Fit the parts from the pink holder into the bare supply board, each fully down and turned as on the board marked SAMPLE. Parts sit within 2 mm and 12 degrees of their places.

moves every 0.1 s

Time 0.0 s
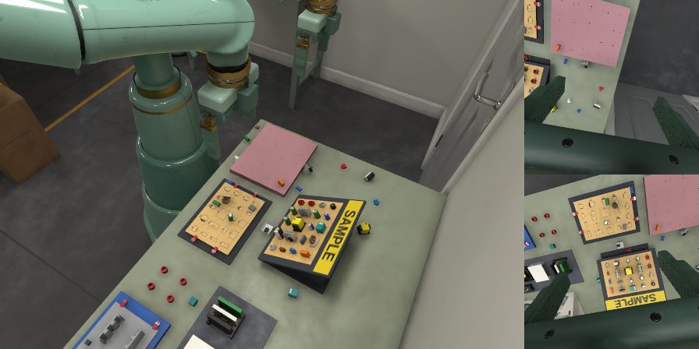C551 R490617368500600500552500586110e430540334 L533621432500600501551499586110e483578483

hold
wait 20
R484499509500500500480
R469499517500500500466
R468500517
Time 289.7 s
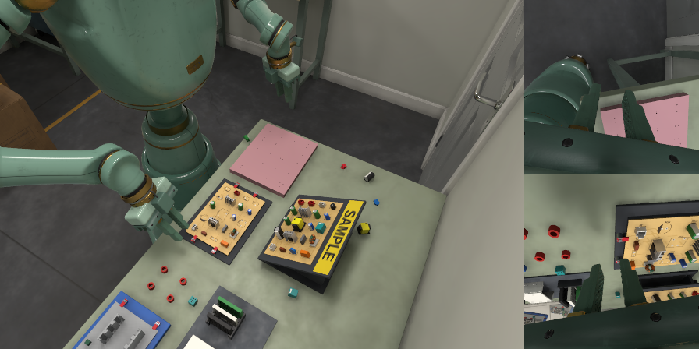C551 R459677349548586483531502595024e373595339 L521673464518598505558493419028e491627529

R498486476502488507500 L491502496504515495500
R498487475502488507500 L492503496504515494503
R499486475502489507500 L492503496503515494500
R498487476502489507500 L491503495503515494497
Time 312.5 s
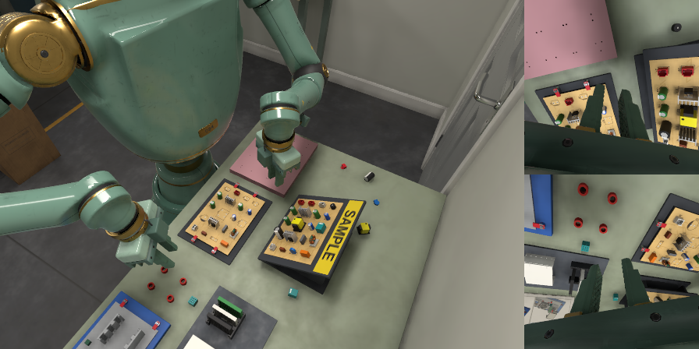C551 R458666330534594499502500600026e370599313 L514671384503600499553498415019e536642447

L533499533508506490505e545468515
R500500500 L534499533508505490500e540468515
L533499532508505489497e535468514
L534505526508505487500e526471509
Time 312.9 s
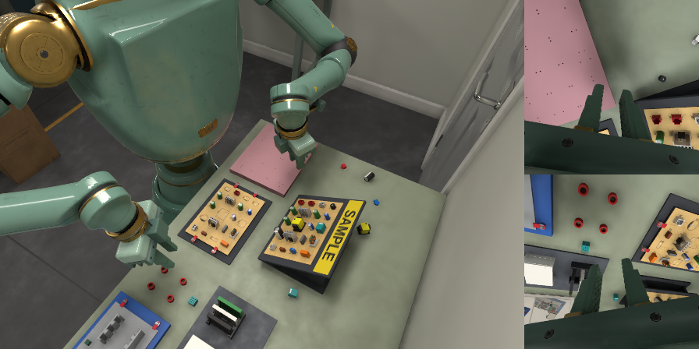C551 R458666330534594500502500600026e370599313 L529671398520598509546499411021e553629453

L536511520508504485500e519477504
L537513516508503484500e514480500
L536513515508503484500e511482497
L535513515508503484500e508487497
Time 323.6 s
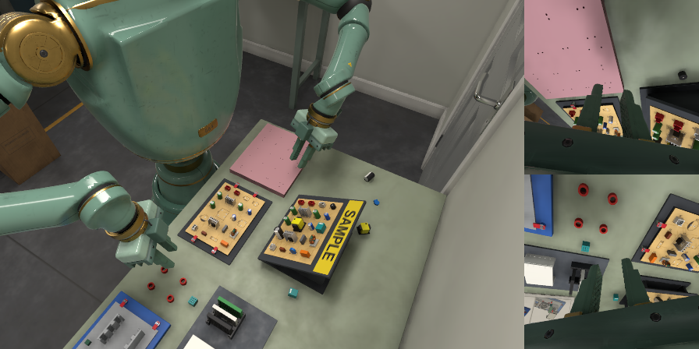C551 R458667330534594499502500600026e370599313 L529677400469593479554498416023e564610480

L535504489504514491500
L536504489504513491500
L536504489504513491500
L535505488503513491500
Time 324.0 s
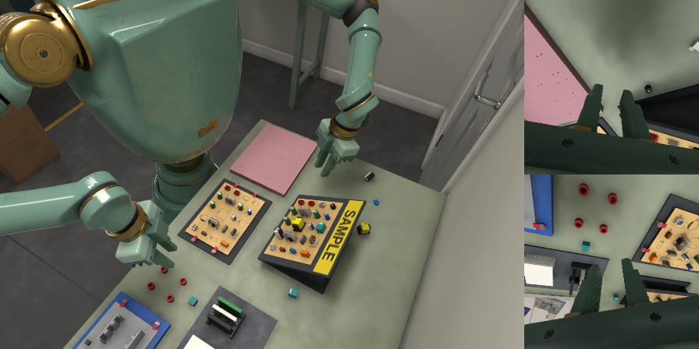C551 R458667330534594499502500600026e370599313 L545679395478597490535498406023e566609470

L534506488503513491500
L534506489503513491500
L533506488503512491500
L526510483502508494500
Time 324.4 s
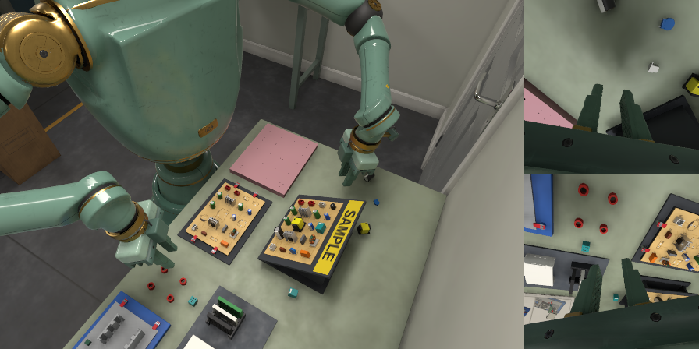C551 R458667330534594499502500600026e370599313 L560681390489599498515499401023e566609461

L519515478
L514515478
L511513482
L508509487
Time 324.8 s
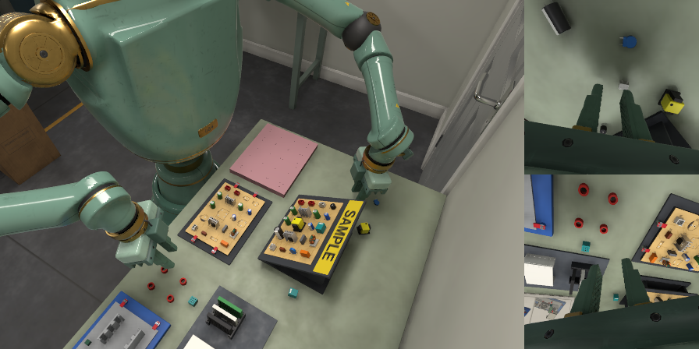C551 R458667330534594499502500600026e370599313 L567687381491600499512500401023e563612450

L505506491
L502503496
L500501499
hold
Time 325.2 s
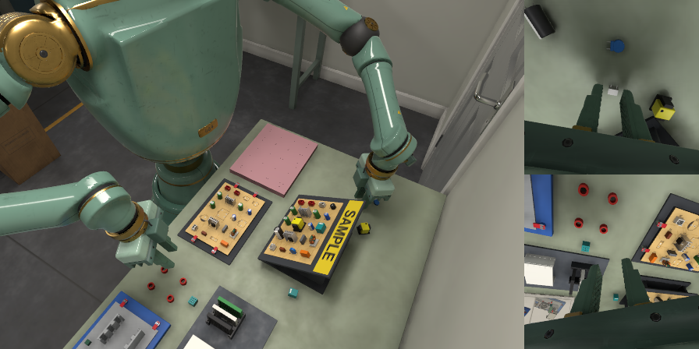C551 R458667330534594500502500600026e370599313 L568689379491600499513500401023e562613447

L500500500
L500500500500500500503
L499503499
L499505499500500500495
L500506499
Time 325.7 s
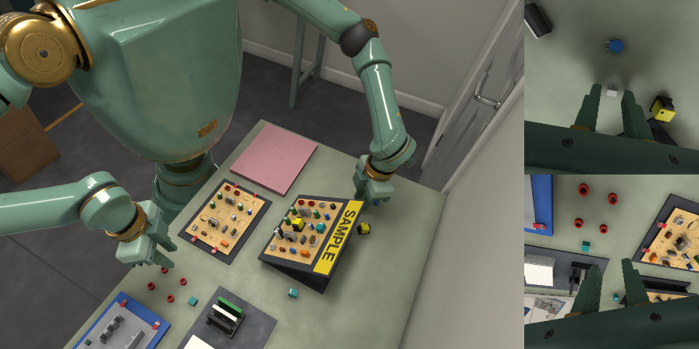C551 R458667330534594500502500600026e370599313 L568690378491600499513500401021e562614447

L499506499
L499507499
L499507499
L499505499
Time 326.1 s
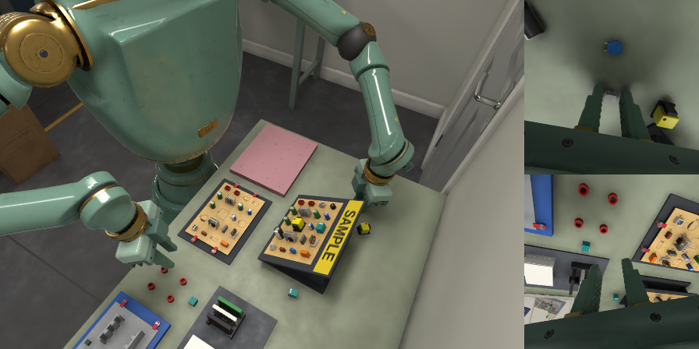C551 R458667330534594500502500600026e370599313 L568694378491600499513500401021e561616445

hold
hold
L500499501
L500499501500500499496
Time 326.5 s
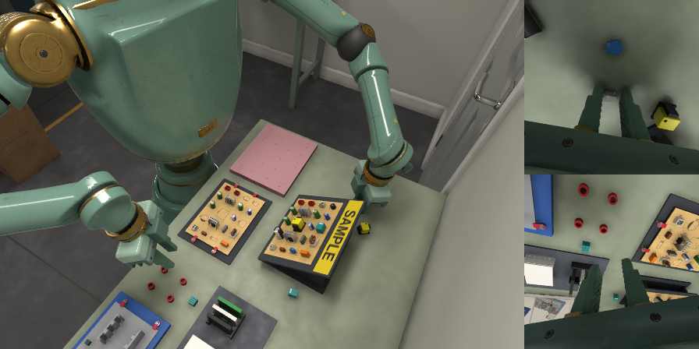C551 R458667330534594500502500600026e370599313 L567694378491600499513500401021e560616445

hold
hold
L500500500500500500496
hold
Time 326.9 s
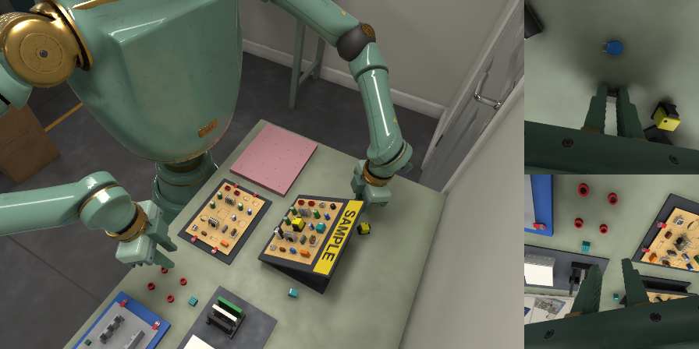C551 R458667330534594500502500600026e370599313 L568694378492600499513500401013e560616446

L499499500500500500497
hold
L500499500500500500497
L500500500500500500506
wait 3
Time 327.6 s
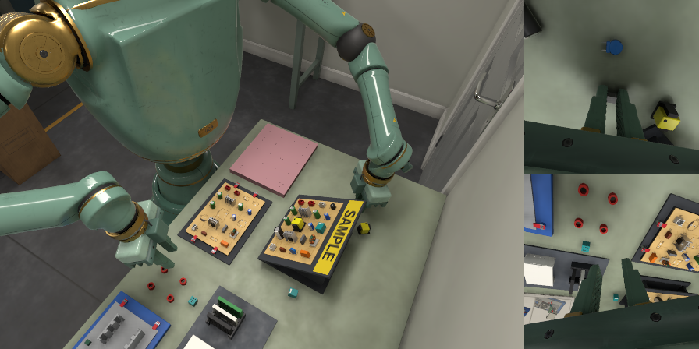C551 R458667330534594500502500600026e370599313 L567694378492600499513500401013e560616445

L501492504
L501486509500499500500
L496489520500494501500
L491496531500490501500
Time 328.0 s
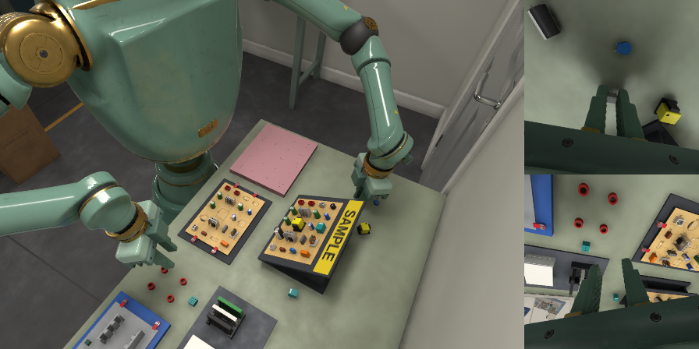C551 R458667330534594500502500600026e370599313 L567690382492600498517500401013e563614451

L490500536500488501500
L490500537500487501500
L488500537500488500500
L487500536500488500500
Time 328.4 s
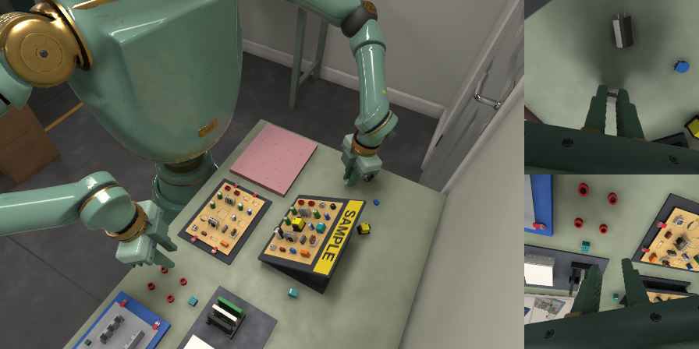C551 R458667330534594500502500600026e370599313 L563690398493600496534499406013e565612468

L488500536501487501500
L490501534501488501500
L495506521500493501500
L498511507
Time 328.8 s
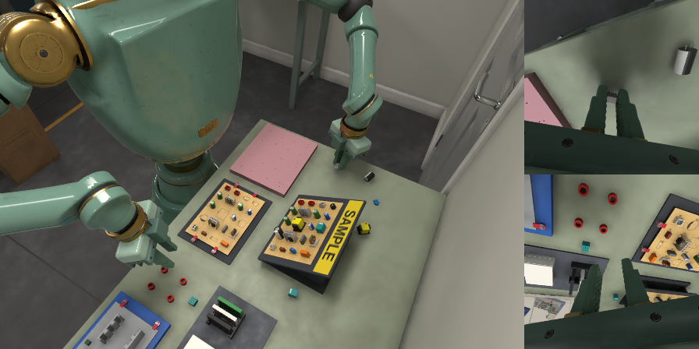C551 R458666330534594499502500600026e370599313 L559691411493600495549499413013e564610481

L500508501501500500500
hold
hold
hold
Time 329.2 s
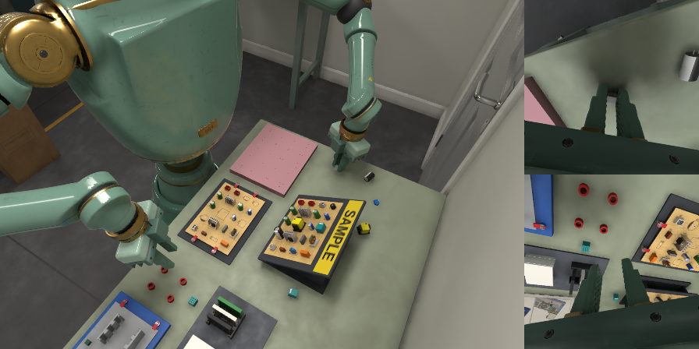C551 R458667330534594500502500600026e370599313 L559693411493600496549500413013e564611480

L499500499499500500500
L499501498
L499502498
L499502499
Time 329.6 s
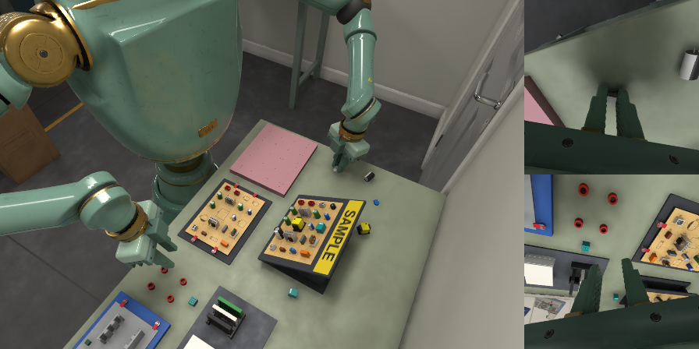C551 R458667330534594499502500600026e370599313 L558694410493600495549499413013e564612480

hold
hold
hold
L500500501500500500514
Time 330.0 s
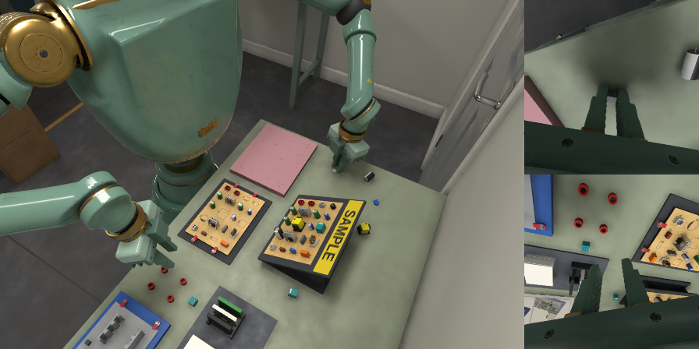C551 R458667330534594500502500600026e370599313 L558694410493600495549499413018e563612480

L500500501500500500507
L500500500500500500496
hold
L499499500500500500497
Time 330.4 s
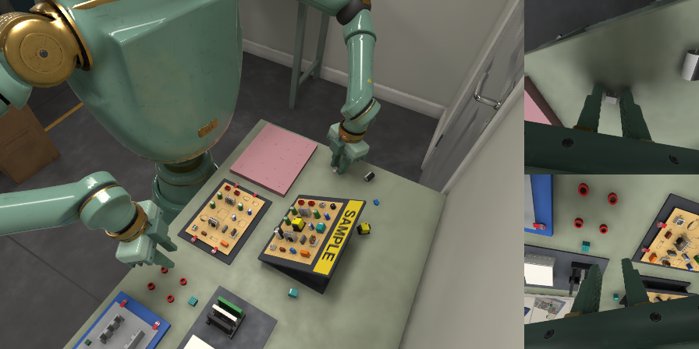C551 R458667330534594500502500600026e370599313 L558694410493600495549499413021e563612480

hold
L500500500
hold
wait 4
L500498500
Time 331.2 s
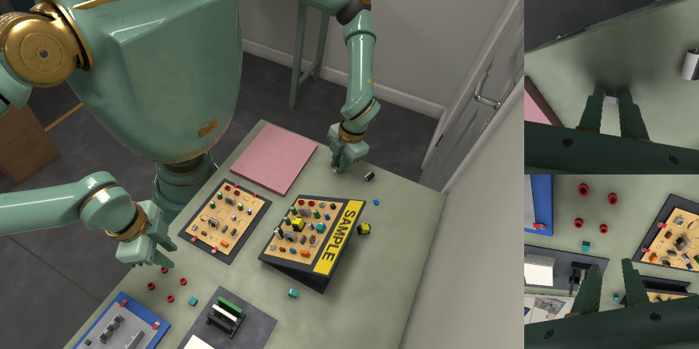C551 R458667330534594500502500600026e370599313 L558694410493600495549499413020e563612480

L500496500500500499500
L500497500503500494500
L499498500507500489500
L498498499508500487500
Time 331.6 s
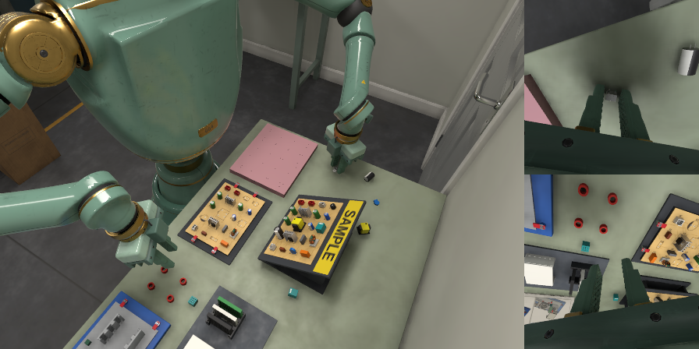C551 R458667330534594499502500600026e370599313 L558693410504600502549500413020e564612477

L498498499508500486500
L499498500508500486500
L499498500508500486500
L499498500508500486500
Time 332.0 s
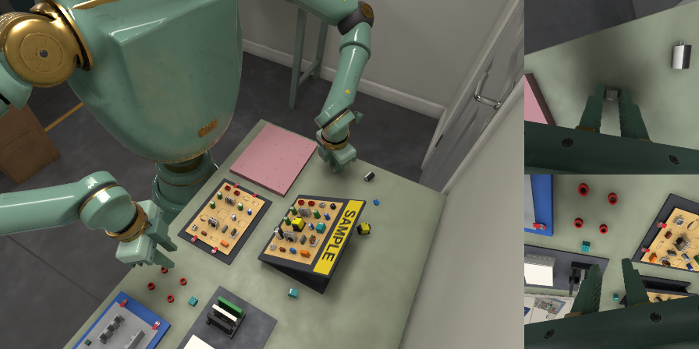C551 R458667330534594499502500600026e370599313 L558692410524596513549499413020e564614469

L499498499508500486500
L499498499508500486500
L499498500508500487500
L499498500508500487500
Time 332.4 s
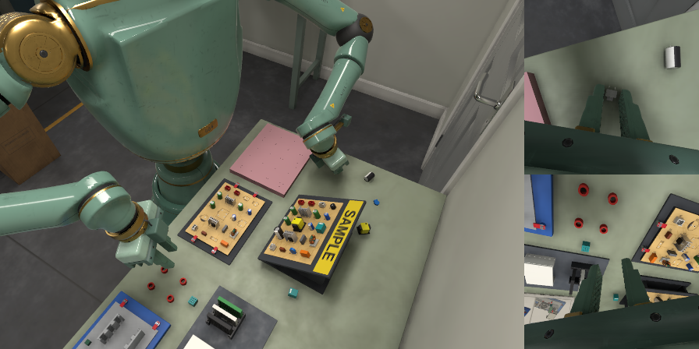C551 R458667330534594499502500600026e370599313 L557692410543587524549500413020e562617459

L499498500508500486500
L499498500508500486500
L499498500508500487500
L499501500505500492500
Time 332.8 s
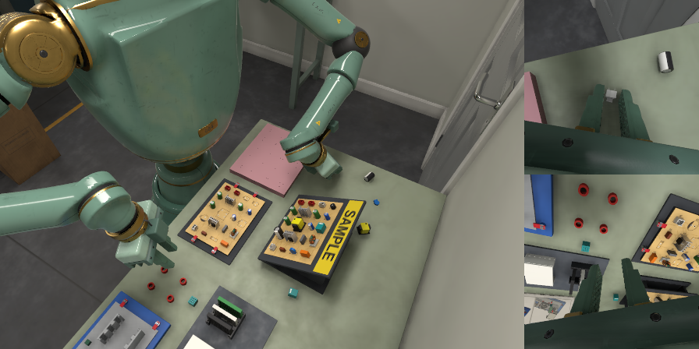C551 R458667330534594499502500600026e370599313 L557691410559574533549500413020e559620449

L499503500
hold
hold
L500500500
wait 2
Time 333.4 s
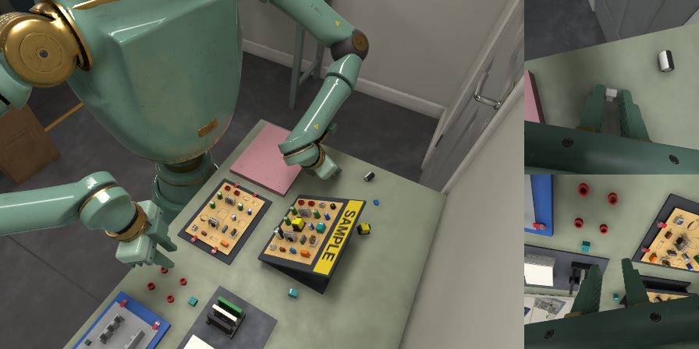C551 R458667330534594500502500600026e370599313 L557692410560573533549500413020e558621447

L500501500
hold
L500502500
hold
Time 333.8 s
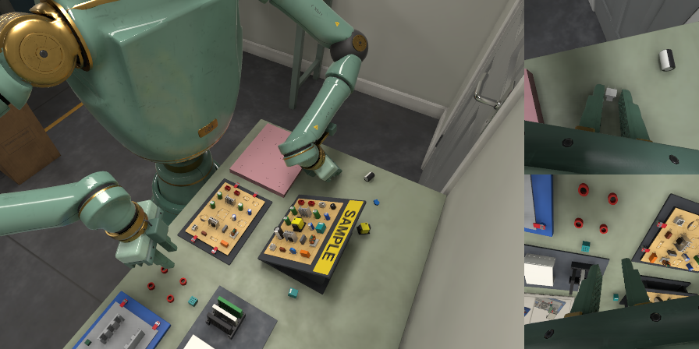C551 R458667330534594500502500600026e370599313 L557693410560573533549500413020e558621447

hold
L500500500
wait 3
L500500500499500500495
hold
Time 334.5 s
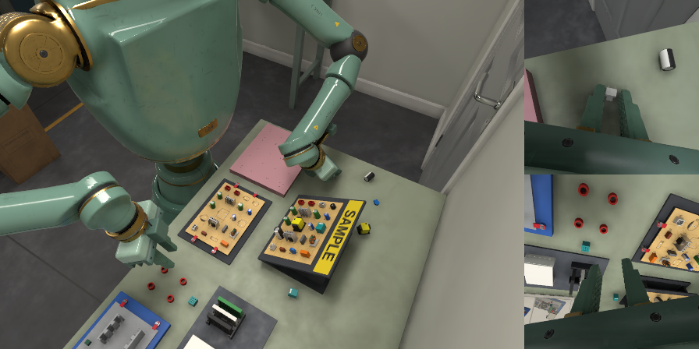C551 R458667330534594500502500600026e370599313 L557693409560573533549499413015e558621447

L500499500500500500495
hold
L500500500500500500497
hold
L500500501500500500497
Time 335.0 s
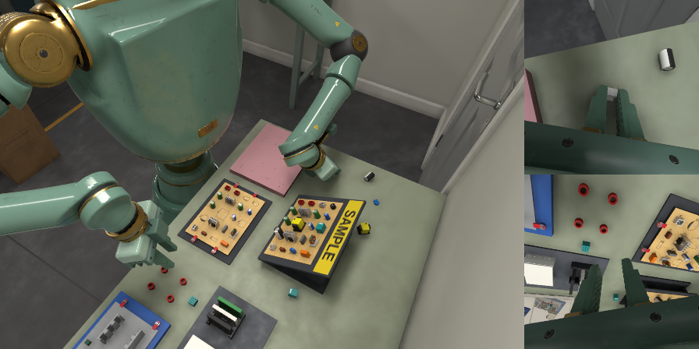C551 R458667330534594500502500600026e370599313 L557693409559573533549499413013e558621447

L500499501500500500505
hold
L500500500
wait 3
L499490500
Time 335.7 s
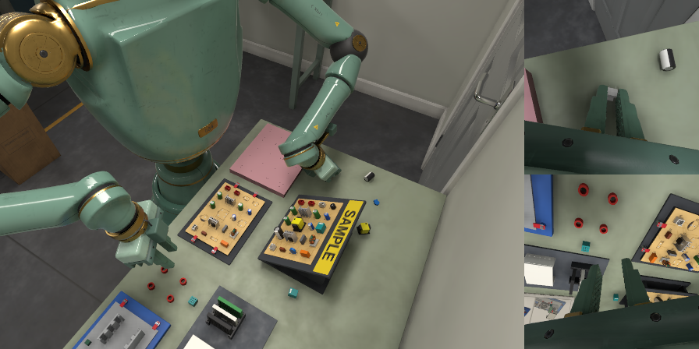C551 R458667330534594500502500600026e370599313 L557692410559573533549500413012e558621447

L500480500
L500476500
L499478500500499500500
L491486496496498504500
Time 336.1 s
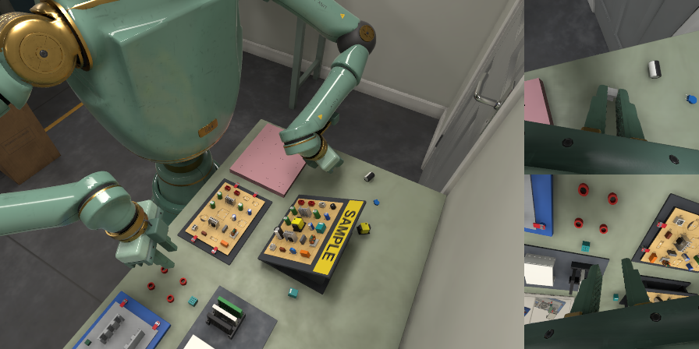C551 R458667330534594500502500600026e370599313 L556683409559575532549499413012e561616447

L482495493491496509500
L478499491489496511500
L478499491489496512500
L478498491489496512500
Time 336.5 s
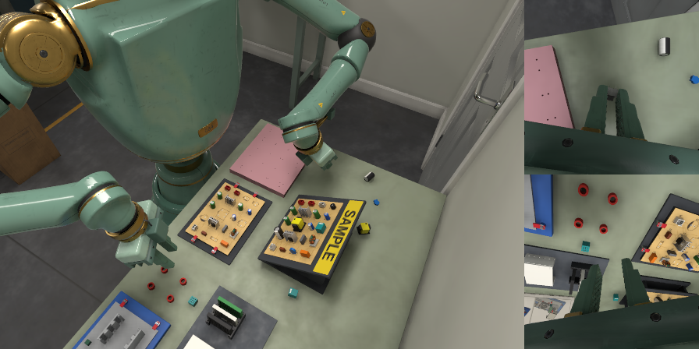C551 R458667330534594500502500600026e370599313 L547682405543587522555494417012e562616451

L478499491489496511500
L478499491489496511500
L479500492488496512500
L479500492488496512500
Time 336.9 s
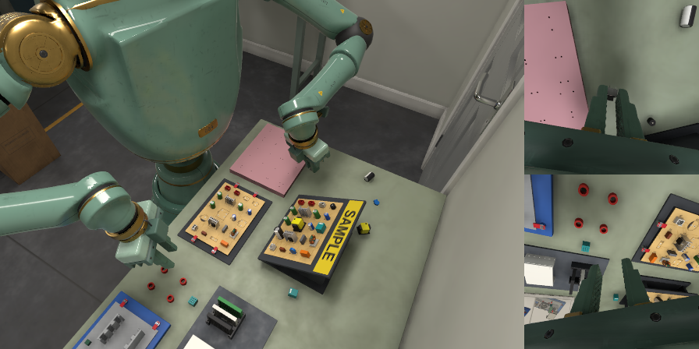C551 R458667330534594500502500600026e370599313 L538682401526596508562490422012e562618456

L479500492489496512500
L478500491489496511500
L478500491488496511500
L478500491488496512500
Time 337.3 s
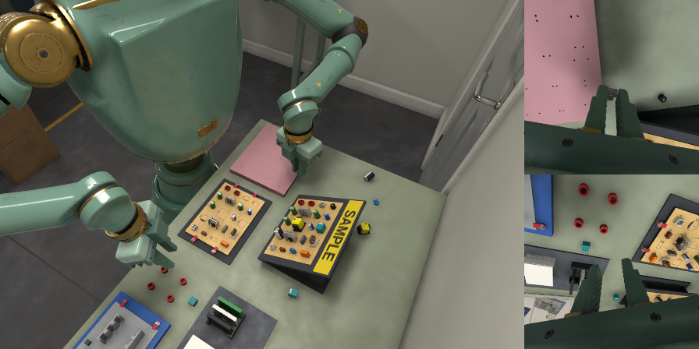C551 R458667330534594500502500600026e370599313 L528682397509599493568489428012e560621462

L478500491489496512500
L478500491489496511500
L478500491488496511500
L478500492488496512500
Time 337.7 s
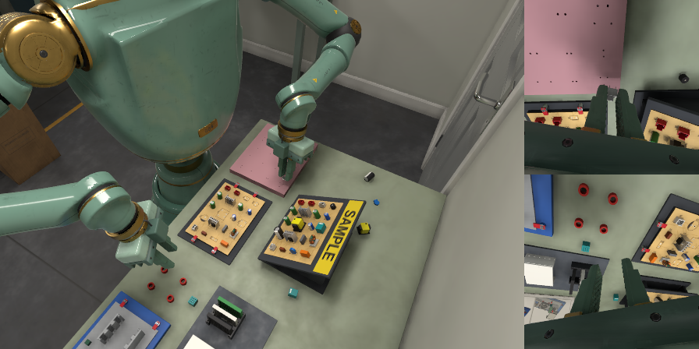C551 R458667330534594500502500600026e370599313 L518682393493597476575490434012e558624468

L479500492488496512500
L478500491488496511500
L478500492489496511500
L478500492489496512500
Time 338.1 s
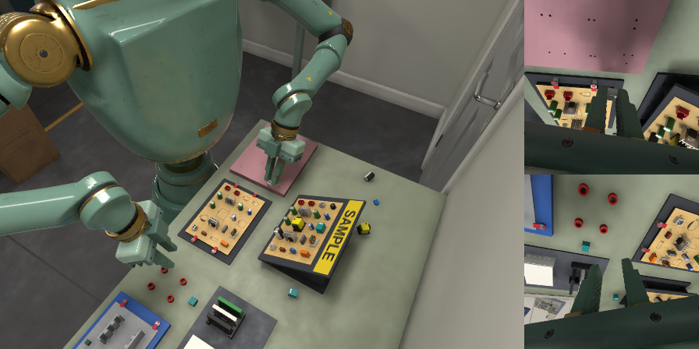C551 R458667330534594500502500600026e370599313 L509682389479589460580493440012e554628475

L478500492488496512500
L478501492488496511500
L478501492488496511500
L477501492488496512500
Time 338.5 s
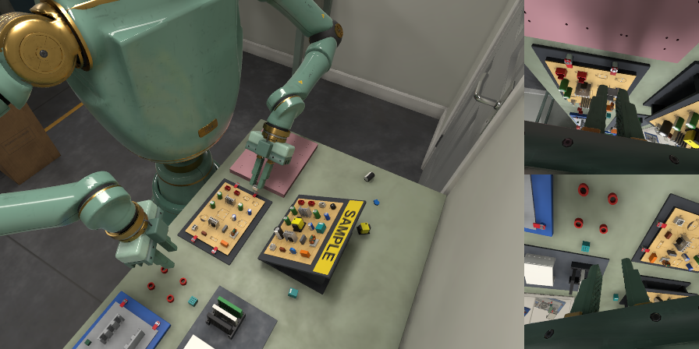C551 R458667330534594500502500600026e370599313 L499682386467576444584497446012e549632481

L479503492489496511500
L487511495494497507500
L495518498498499502500
L499513500
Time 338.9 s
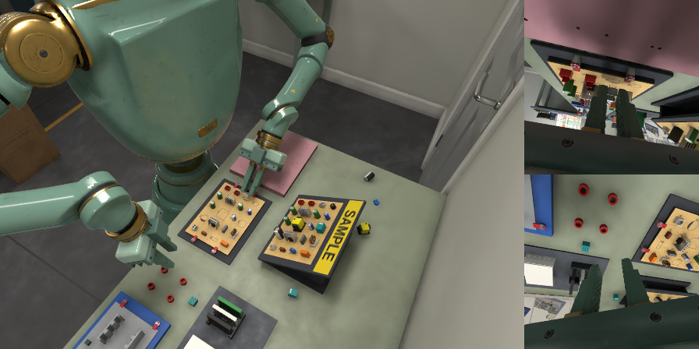C551 R458667330534594500502500600026e370599313 L494688384463568437586500449012e544636483

L500504501500500500500
hold
hold
L500501499
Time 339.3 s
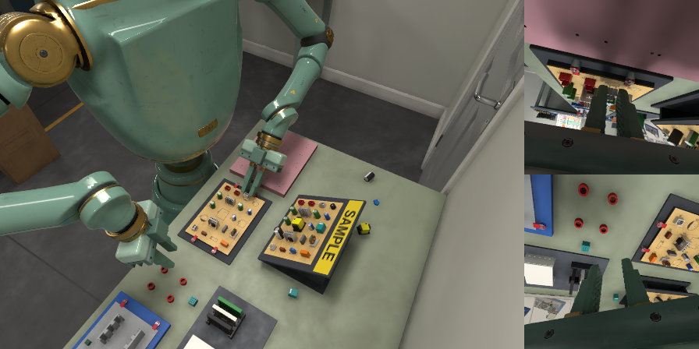C551 R458667330534594499502500600026e370599313 L494688384463568437586500449012e543636484

hold
hold
L499501500
hold
L500501500
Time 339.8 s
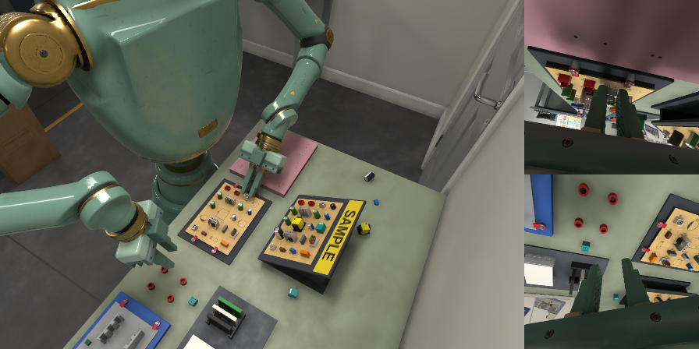C551 R458667330534594500502500600026e370599313 L494689383463568437586500449012e543636483

L500501500
L500501500
hold
hold
hold
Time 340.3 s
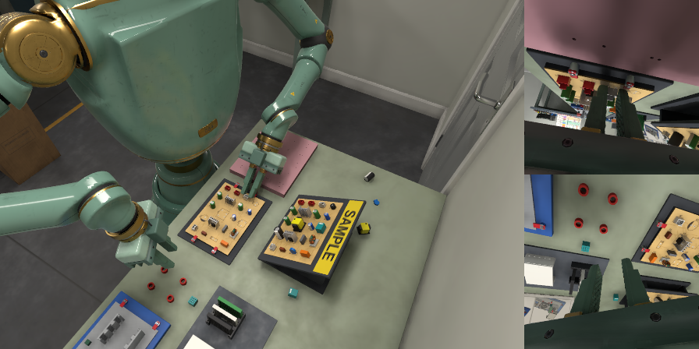C551 R458667330534594500502500600026e370599313 L494689383463568437586500449012e543637483

L500500500500500500515
L500500500500500500504
hold
hold
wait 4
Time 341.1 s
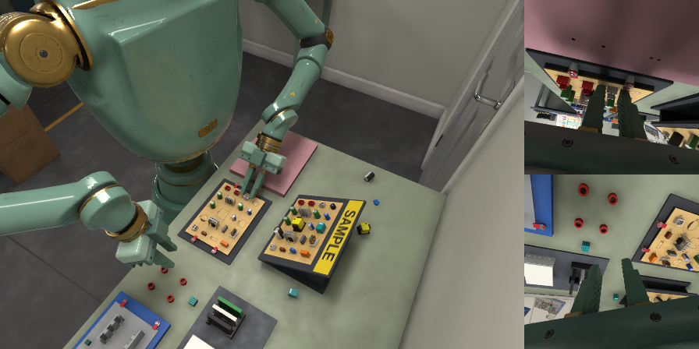C551 R458667330534594500502500600026e370599313 L494689383463568437586500449016e543637483

L503488507
L509478513501500500504
L523483513503500498500
L535493510506500496500
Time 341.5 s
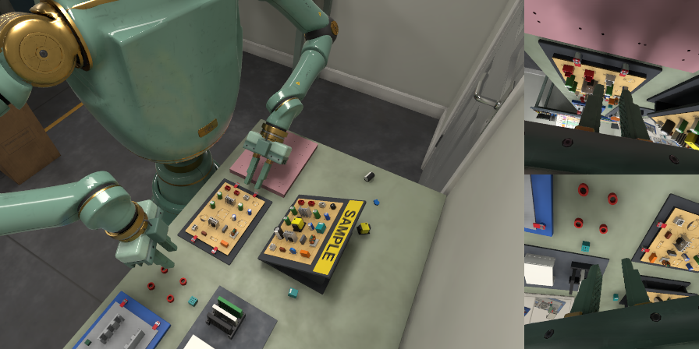C551 R458666330534594499502500600026e370599313 L499683387464570438586500449020e548631487

L541497508508500496500
L543498509508500496500
L542499509508500495500
L540499508508500495500
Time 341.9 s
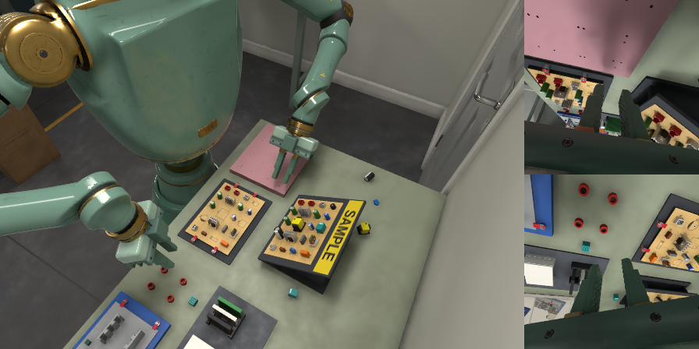C551 R458667330534594499502500600026e370599313 L518682391469579447586500449020e556621487

L536501499508500496500
L532503490507501496500
L530505485507501496500
L529506485507500496500
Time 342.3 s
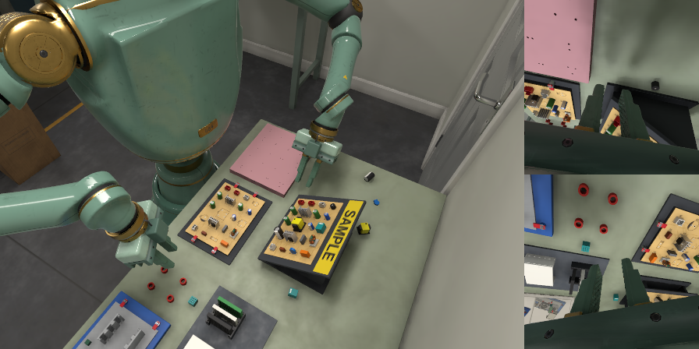C551 R458667330534594499502500600026e370599313 L532683388474586456586500449020e560618481

L530505485506499496500
L528505486506499496500
L518510486504500497500
L507514486
